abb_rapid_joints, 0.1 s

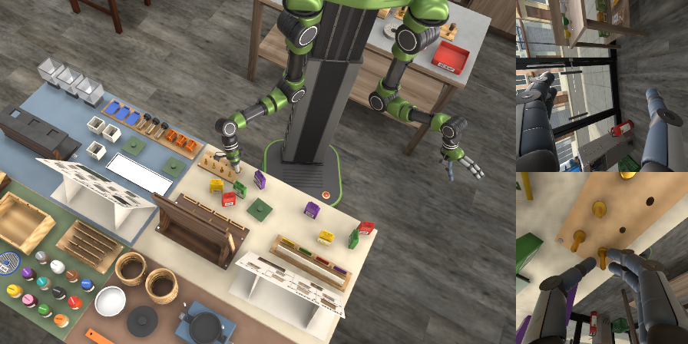R joints 54 -11 103 40 -85 111, 319 -417 841, -4 13 -99, -96 -29 0, 16, tips 0 -17 145, 12 16 147, -12 16 147. L joints 40 -6 127 0 -100 0, 443 523 1060, 67 56 -50, -38 -32 -87, 126, tips 0 75 145, 12 -74 147, -12 -74 147. Torso joints 726. Base. Camera 1331 -444 2602, -49 6 -87, -1 100 8
T_ROB_R: MoveAbsJ [53.9,-11.5,102.7,40.0,-84.8,110.7], vmax, fine, tool0;
T_ROB_R: g_MoveTo 15.7;
T_ROB_R: Set_thumb [0.0,-16.8,145.3];
T_ROB_R: Set_index [11.5,15.7,146.8];
T_ROB_R: Set_middle [-11.5,16.3,146.6];
T_ROB_L: MoveAbsJ [39.8,-6.0,126.6,-0.1,-100.2,0.0], vmax, fine, tool0;
T_ROB_L: g_MoveTo 126.1;
T_ROB_L: Set_thumb [0.0,75.2,145.4];
T_ROB_L: Set_index [11.5,-74.1,146.5];
T_ROB_L: Set_middle [-11.5,-74.1,146.5];
Set_torso [725.8];
Set_base [0.0,0.0,0.0];

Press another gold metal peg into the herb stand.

T_ROB_R: MoveAbsJ [53.9,-11.5,102.7,40.0,-84.5,110.5], vmax, fine, tool0;
T_ROB_R: g_MoveTo 13.9;
T_ROB_R: Set_thumb [0.0,-14.9,145.3];
T_ROB_R: Set_index [11.5,13.2,146.8];
T_ROB_R: Set_middle [-11.5,14.3,146.5];
